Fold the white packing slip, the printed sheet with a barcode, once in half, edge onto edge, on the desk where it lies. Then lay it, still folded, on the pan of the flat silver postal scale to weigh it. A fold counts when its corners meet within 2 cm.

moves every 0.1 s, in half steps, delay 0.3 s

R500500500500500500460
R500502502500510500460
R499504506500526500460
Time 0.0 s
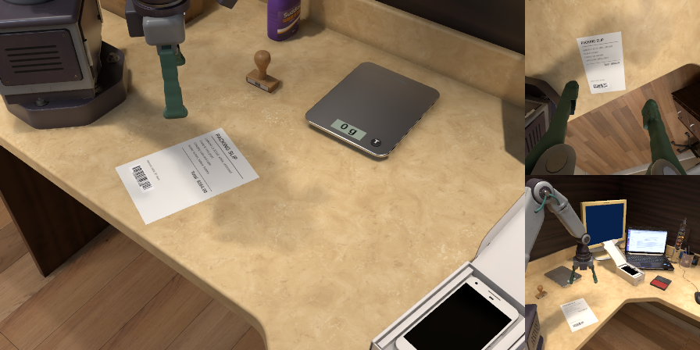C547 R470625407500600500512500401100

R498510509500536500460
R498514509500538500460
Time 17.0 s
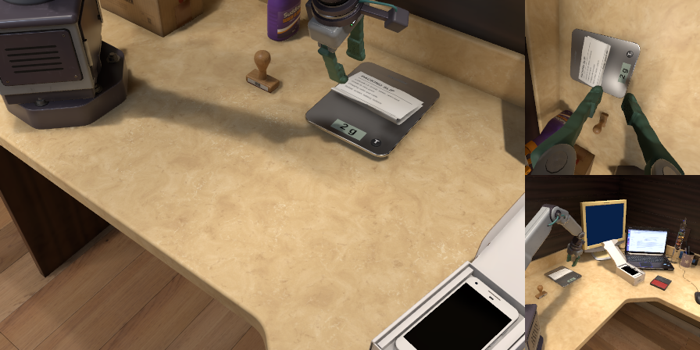C547 R532636433522594527440534428032

hold
hold
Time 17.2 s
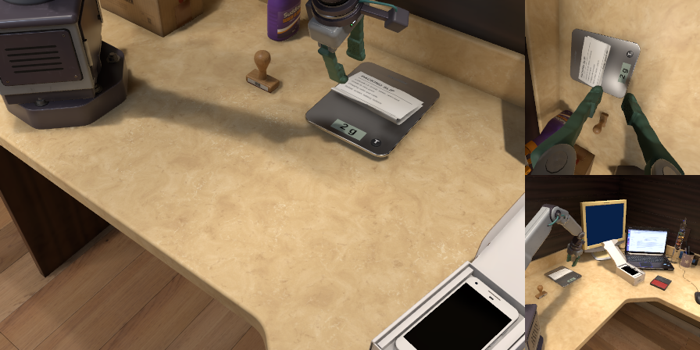C547 R532636433522594527440534428032

hold
hold
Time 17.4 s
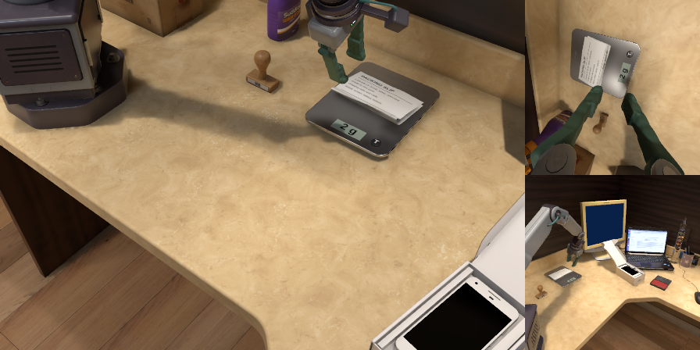C547 R532636433522594527440534428032

done
